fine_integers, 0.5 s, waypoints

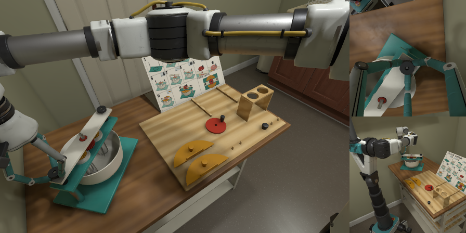R 623 69 194, 0 0 -100, 95 32 0, 25, tips 0 -19 199, 15 8 198, -17 10 199. Base. Camera 216 132 616, 35 -62 -70, -89 -45 -5
62272,6947,19369,-18375,-25467,24,2467,0,-1928,19855,1542,799,19841,-1694,978,19898,0,0,0

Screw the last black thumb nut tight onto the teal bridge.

62302,6954,19437,-28798,-12440,40,941,0,-722,19553,-27,241,19335,-50,-91,19286,17,1,3
